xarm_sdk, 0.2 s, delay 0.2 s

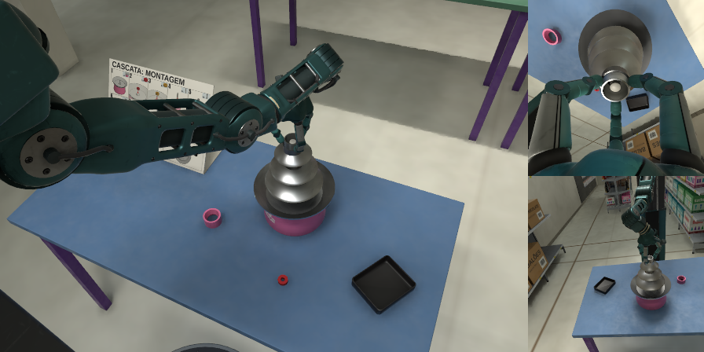R 588 -111 1030, 0 -1 -100, 19 -98 1, 43, tips 0 -31 151, 26 15 151, -25 14 151. Camera -119 -413 1781, 57 32 -75, 42 -91 -7
arm.set_servo_cartesian([587.5, -111.4, 1030.0, 179.5, 0.1, 11.1])
arm.set_gripper_position(248)
arm.move_thumb(0.0, -30.9, 151.0)
arm.move_index(25.9, 15.0, 151.1)
arm.move_middle(-25.0, 14.4, 150.7)

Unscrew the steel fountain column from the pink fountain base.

arm.set_servo_cartesian([587.1, -110.9, 1030.0, 179.3, 0.1, -38.9])
arm.set_gripper_position(286)
arm.move_thumb(0.0, -33.1, 150.6)
arm.move_index(29.3, 17.0, 151.3)
arm.move_middle(-29.2, 16.9, 151.4)
